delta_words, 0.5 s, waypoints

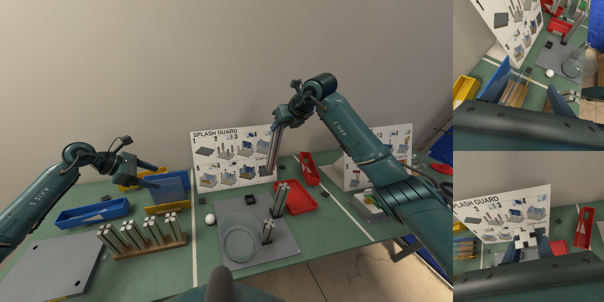R 195 260 517, -17 80 58, 96 -1 28, 30. L -251 384 380, 65 70 31, 43 1 -90, 80. Base. Camera 605, 0 58 81, 100 0 0

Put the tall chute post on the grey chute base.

R up 1 close 29 L right 0 B484571479
